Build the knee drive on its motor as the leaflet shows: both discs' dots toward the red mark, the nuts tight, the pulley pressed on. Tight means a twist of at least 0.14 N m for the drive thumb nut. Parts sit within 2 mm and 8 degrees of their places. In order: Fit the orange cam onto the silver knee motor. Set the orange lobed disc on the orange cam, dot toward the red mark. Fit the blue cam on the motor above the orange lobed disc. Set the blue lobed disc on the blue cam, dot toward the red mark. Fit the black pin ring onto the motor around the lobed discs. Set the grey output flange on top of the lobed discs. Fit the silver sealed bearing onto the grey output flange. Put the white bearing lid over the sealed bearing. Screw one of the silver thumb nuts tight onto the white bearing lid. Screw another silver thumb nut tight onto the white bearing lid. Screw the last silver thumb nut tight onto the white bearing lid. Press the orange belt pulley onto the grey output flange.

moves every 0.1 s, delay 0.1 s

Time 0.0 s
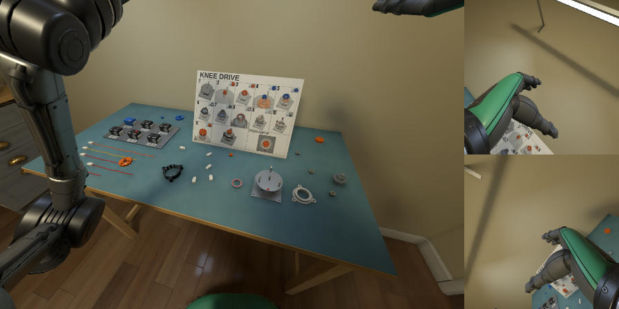C543 R544485324431494572570517569096t515488623i521606624m504606625r487607622l472604602e615547262 L474488340569497572568536437096t515512623i521394624m504394625r487393622l472396602e419574283 E501536

hold
Lm500502500
Li498500500m500519499r500511501l500502501
Li496500500m500544485r500542494l502524507
Li495500500m502556462r502564467l506554496
Lm502543456r503553448l507562468
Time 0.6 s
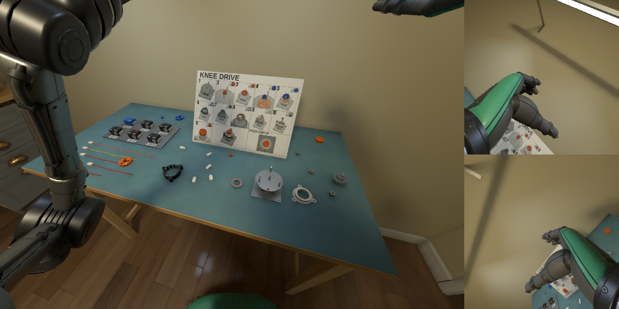C543 R544485324431494572570517569096t515488623i521606624m504606625r487607622l472604602e615547262 L474488340569497572568536437087t515512623i518395624m504426618r487421621l473409608e419574283 E501536

Li498500500m502519468r502525453l504539454
Lm501505486r501504475l501512464
Lm500501494l500500483
Lm500500495r500499497
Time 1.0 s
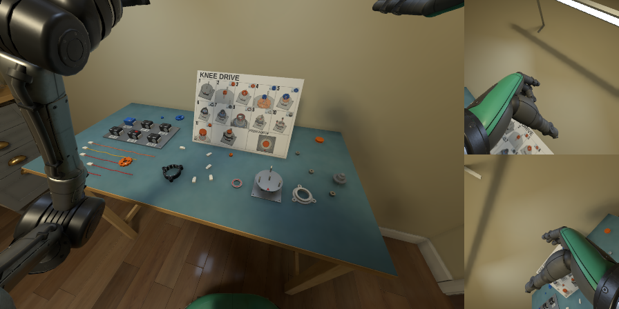C543 R544485324431494572570517569096t515488623i521606624m504606625r487607622l472604602e615547262 L474488340569497572568536437071t515512623i516395624m506456579r490460569l478461566e419574283 E501536

Rm500498500 Ll501500497
Ri498500500m500481499r500489501l500498501 Lr500500499
Ri496500500m500456485r500458494l502476507
Ri495500500m502444462r502436467l506446496
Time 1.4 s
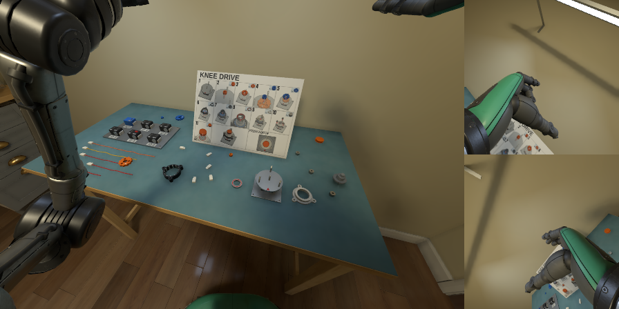C543 R544485324431494572570517569096t515488623i520606624m504595625r487600622l472603603e615547262 L474488340569497572568536437072t515512623i516395624m506456574r490460566l479461560e419574283 E501536

Rm502457456r503448447l507438468
Ri498500500m502481468r502476454l504461454
Rm501495486r501496475l502487462
Rm500499493r500500493l500501483
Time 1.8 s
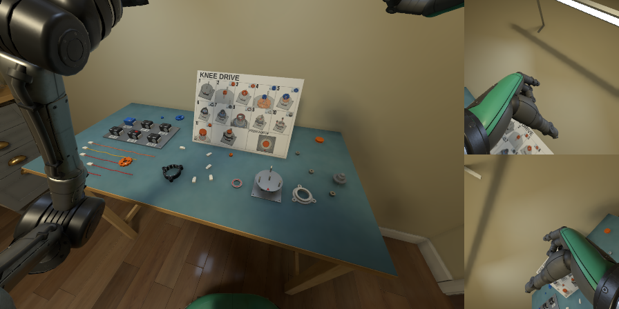C543 R544485324431494572570517569071t515488623i516604624m506544580r490540571l478538570e615547262 L474488340569497572568536437072t515512623i516395624m506456574r490460566l479461560e419574283 E501536

Rm500500495
R499500500r500500498
R495503500499498500500l501500499e501498499
R489507501497495501500e502496497
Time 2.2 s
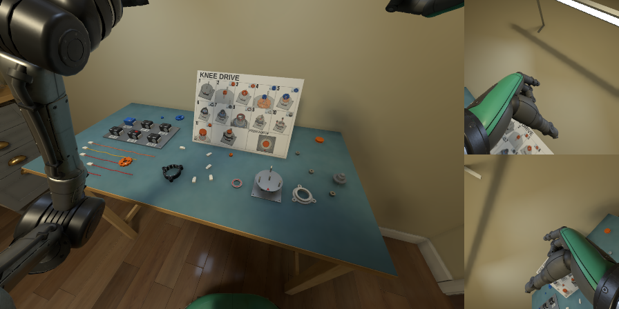C543 R544485324431494572570517569072t515488623i516605624m506544575r490540567l478539561e615547262 L474488340569497572568536437072t515512623i516395624m506456574r490460566l479461560e419574283 E501536

R483512501494492503500e504495495
R477518501491489504500e506491492
R473525501488487506500e508488488
R472530500484486509500e509487486
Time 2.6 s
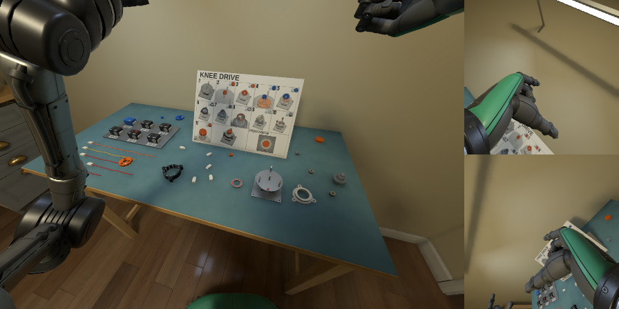C543 R535492324422497563559528575072t515488623i516605624m506544574r490540566l479539560e617545260 L474488340569497572568536437072t515512623i516395624m506456574r490460566l479461560e419574283 E501536

R472535498479486512500e510487485
R475539496475487516500e511485481
R481539495471489521500e512485476
R488538495466492527500e513487472
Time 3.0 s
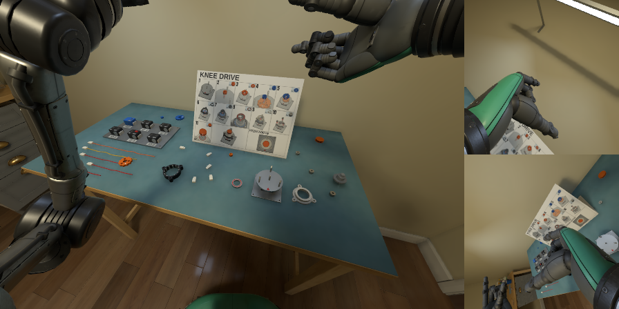C543 R523507323412496548536561571072t515488623i516605624m506544574r490540566l479539560e620539254 L474488340569497572568536437072t515512623i516395624m506456574r490460566l479461560e419574283 E501536

R495535496463496532500e511486470 L500499499
R504530499460502537500e510488469
R514523503458507543500e509493466
R525518509458513548500e507497464
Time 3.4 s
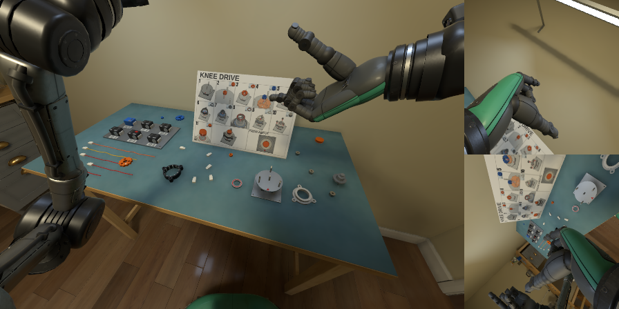C543 R522520322418478553492596527072t515488623i516605624m506544574r490540566l479539560e625534242 L474488340569497572568536437072t515512623i516395624m506456574r490460566l479461560e419574283 E501536

R537514516459518551500e505497462
R549513521460522554500e503500461 Le500500500
R560515523462526556500e501503463
R572519524464531560500e500508461
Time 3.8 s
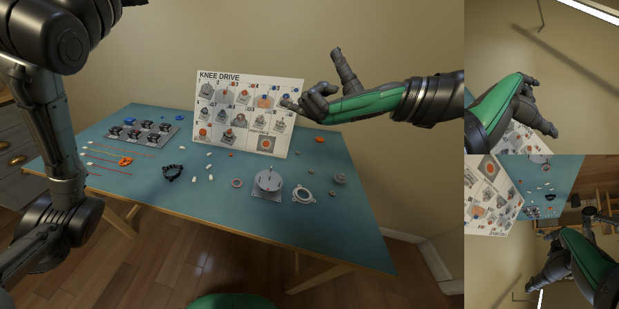C543 R540526330458470586427568488072t515488623i516605624m506544574r490540566l479539560e627532227 L474488340569497572568536437072t515512623i516395624m506456574r490460566l479461560e419574283 E501536

R578529519467532559500
R579535512472532556500
R577542505475533553500
R571549497477532549500
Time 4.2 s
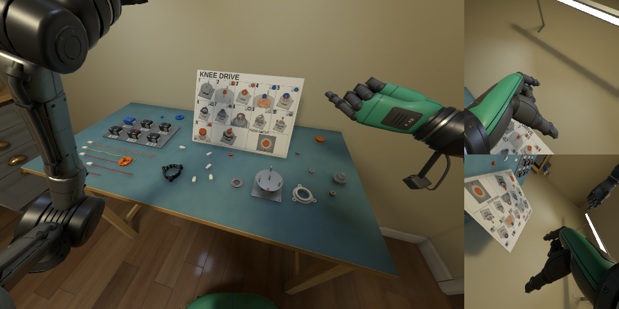C543 R576539337518506598403486518072t515488623i516605624m506544574r490540566l479539560e626537211 L474487340569497572568536437072t515512623i516395624m506456574r490460566l479461560e419573283 E501536

R562553490480530545500
R552553486483527540500e492512478
R540549483486524534500e492513481
R530544483488521528500e493512486
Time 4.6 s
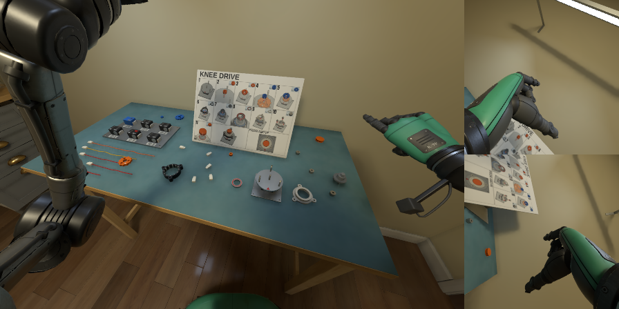C543 R602563332537550578444445562072t515488623i516605624m506544574r490540566l479539560e622542200 L474487340569497572568536437072t515512623i516395624m506456574r490460566l479461560e419573283 E501536

R520535484490516521500e495506489
R513526487493511515500e496504493
R506515493496507509500e498503497
R502506498e500501498
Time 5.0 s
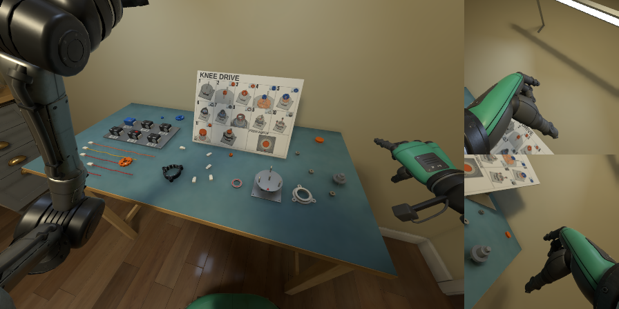C543 R609578326534569563476441577072t515488623i516605624m506544574r490540566l479539560e620547195 L474488340569497572568536437072t515512623i516395624m506456574r490460566l479461560e419574283 E501536

hold
hold
hold
hold
hold
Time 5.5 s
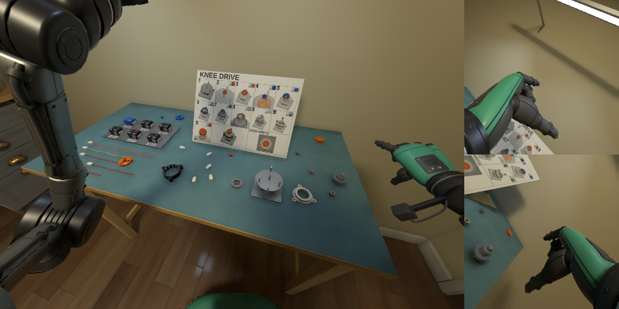C543 R610579325534570562478442578072t515488623i516605624m506544574r490540566l479539560e620547195 L474487340569497572568536437072t515512623i516395624m506456574r490460566l479461560e419574283 E501536

R500499500499500500500t500505501i499496501 L502514503499500500500
R501499500t500510501i499490501 L505531506498500501500
Rt500511501i500489501 L508546509494500502500e494524477
Rt500511500i500487497 L510555510490500504500e493522476
